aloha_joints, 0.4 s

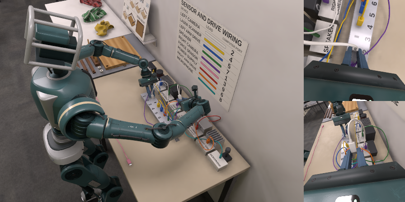R joints 74 31 -81 52 140 -69 -86, 594 -103 187, -2 86 -50, 100 2 -1, 16. L joints 70 37 -91 72 109 -56 -67, 532 135 56, 0 -53 -85, -100 1 0, 16. Torso joints 438. Base. Camera -12 -936 1167, 33 64 -70, 89 -46 0
[1.225, 0.649, -1.595, 1.259, 1.909, -0.984, -1.175, 0.15, 1.287, 0.539, -1.421, 0.913, 2.436, -1.201, -1.510, 0.15, 0.438, 0.000, 0.000, 0.000]

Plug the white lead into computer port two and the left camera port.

[1.223, 0.650, -1.593, 1.258, 1.906, -0.984, -1.175, 0.24, 1.287, 0.538, -1.421, 0.911, 2.436, -1.201, -1.510, 0.00, 0.438, 0.000, 0.000, 0.000]
